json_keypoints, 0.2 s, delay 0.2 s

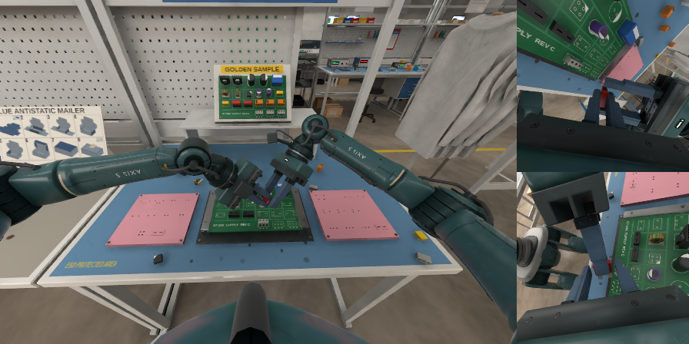R 423 -42 142, -43 55 -71, 89 36 -26, 41. L 419 -31 142, 8 -70 -71, 44 -62 65, 11. Base. Camera 115 -3 479, 78 -2 -63, -3 -100 0
{"right": {"points": [475.1, -107.9, 227.3, 395.8, -53.2, 149.6, 450.1, -31.0, 133.6]}, "left": {"points": [409.4, 53.0, 227.6, 425.4, -40.3, 152.2, 411.9, -21.3, 132.2]}, "base": [0.0, 0.0, 0.000]}

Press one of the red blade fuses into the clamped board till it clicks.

{"right": {"points": [480.4, -115.6, 236.7, 401.1, -60.9, 159.0, 455.4, -38.7, 143.0]}, "left": {"points": [409.4, 53.1, 227.6, 423.1, -36.9, 148.8, 414.3, -24.6, 135.7]}}
